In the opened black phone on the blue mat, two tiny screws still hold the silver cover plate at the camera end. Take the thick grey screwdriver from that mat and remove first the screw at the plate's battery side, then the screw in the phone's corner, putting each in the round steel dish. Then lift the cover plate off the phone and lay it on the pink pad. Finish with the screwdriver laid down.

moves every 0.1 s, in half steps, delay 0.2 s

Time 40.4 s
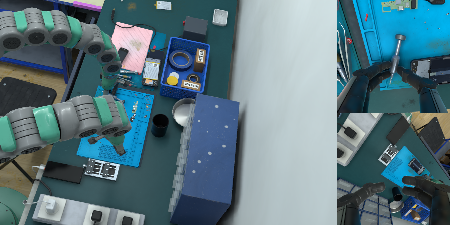C558 R489816412495597523445478580031t500475630i512524631m488524631e441726367 L481881502500600500466500406011t500514645i512486646m488487646e438767488

hold
hold
hold
hold
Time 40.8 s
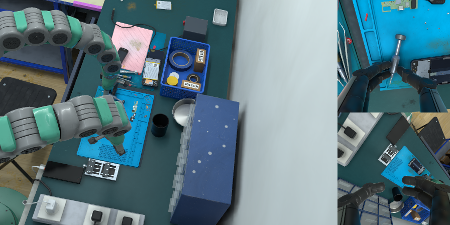C558 R489816412495597523445478580031t500475630i512524631m488524631e441726367 L481881502500600500466500406011t500514645i512486646m488487646e438767488

hold
hold
hold
hold
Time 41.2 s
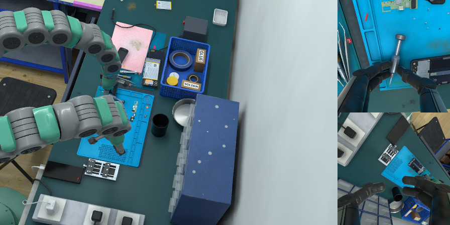C558 R489816412495597523445478580031t500475630i512524631m488524631e441726367 L481881502500600500466500406011t500514645i512486646m488487646e438767488

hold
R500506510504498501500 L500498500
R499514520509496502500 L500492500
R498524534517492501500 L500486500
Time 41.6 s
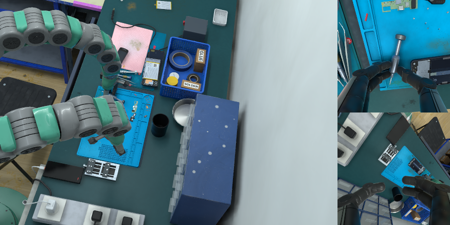C558 R489816412495597524445478580031t500475630i512524631m488524631e441726367 L481881502500600500466500406011t500514645i512486646m488487646e438767488

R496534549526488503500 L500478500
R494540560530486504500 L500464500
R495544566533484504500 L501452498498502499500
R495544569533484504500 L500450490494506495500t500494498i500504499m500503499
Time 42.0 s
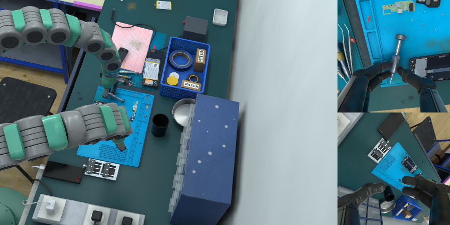C558 R489822421491593537440465572031t500475630i512524631m488524631e445731365 L481877502500600500466500406011t500514645i512486646m488487646e437765487

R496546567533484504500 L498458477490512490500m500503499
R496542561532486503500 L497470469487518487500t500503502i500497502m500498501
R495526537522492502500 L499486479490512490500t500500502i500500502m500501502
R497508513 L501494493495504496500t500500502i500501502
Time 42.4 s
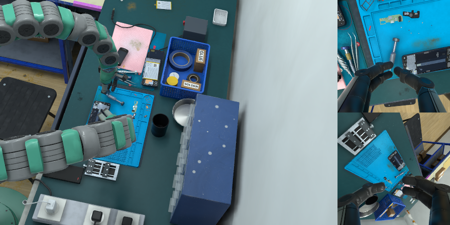C558 R488832437481580557433447552031t500475630i512524631m488524631e455749364 L481867498506600494458497409001t500509643i512491645m488491645e430756488

Lt500497501i500503501m500503501
R500500500500500500500 L500500500500500500500t500501500i500499500m500499500
Lt500509500i500492500m500492500
Lt500513500i500488500m500488500
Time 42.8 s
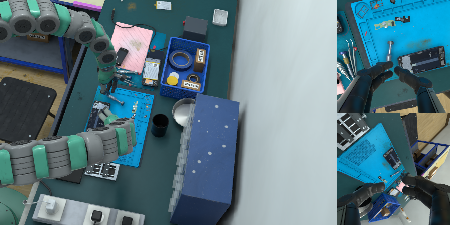C558 R487833439480578560433445550031t500475630i512524631m488524631e456751363 L481866497508599492456497410000t500509645i512491647m488491647e429756489

hold
hold
hold
hold
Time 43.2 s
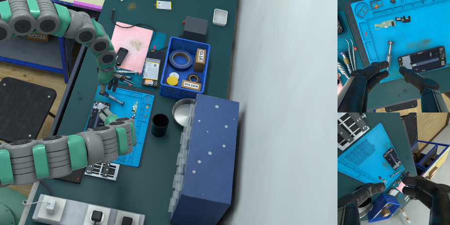C558 R487833439480578560433445550031t500475630i512524631m488524631e456751363 L481866497508599492456497410023t500521645i512481647m488481647e429756489

hold
L503510505503504503500
L507522511509508505500i500501500m500501500
L510532513515510507500t500499500
L511538515516512508500
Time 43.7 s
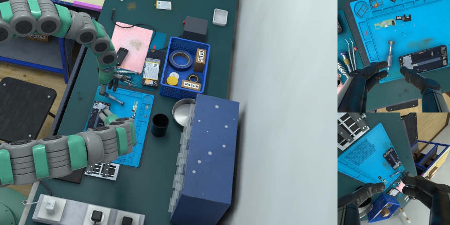C558 R487834439480578560433445550031t500475630i512524631m488524631e456751363 L481868498507600494455498411025t500522645i512479647m488479647e430756489

L508542512511510506500
L504540508506504502500
L500528503
L497516500
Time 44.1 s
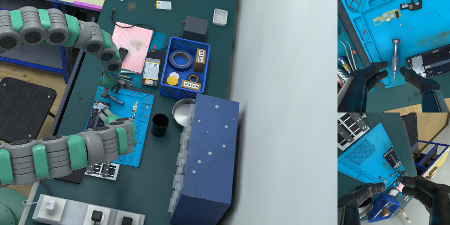C558 R487833439480578560433445550031t500475630i512524631m488524631e456751363 L483876501502600502448503414023t500521645i512480647m488480647e437763485

L497512500
L500510500
L502506501
Lt500498500i500502500m500502500
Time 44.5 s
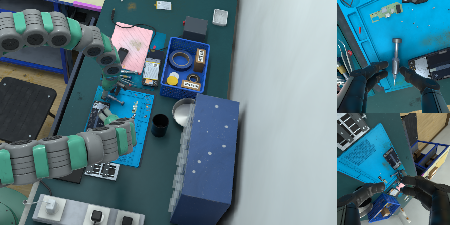C558 R487833439480578560433445550031t500475630i512524631m488524631e456751363 L483880501502600503448504414023t500521645i512480647m488480647e438766485

L500502500t500497499i500503499m500503499
Lt500493498i500506498m500506498
Lt500488496i500509497m500509497
Lt500493498i500506499m500506499
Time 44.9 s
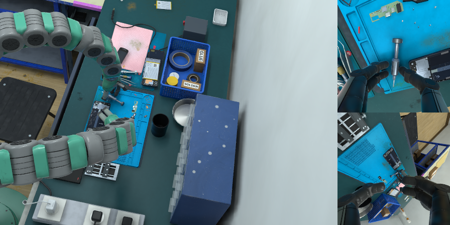C558 R487833439480578560433445550031t500475630i512524631m488524631e456751363 L483880501502600503448504414019t500519645i512482646m488482646e439766485

Lt500492497i500506498m500507498
Li500507498
L500502500t500491497i500508498m500508498
hold
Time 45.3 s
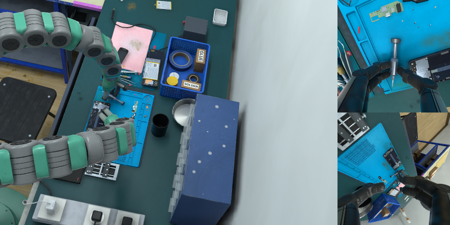C558 R487833439480578560433445550031t500475630i512524631m488524631e456751363 L483880501502600503448504414011t500514644i512486645m488486646e439766485

hold
Lt500490496m500508497
Li500508497
hold
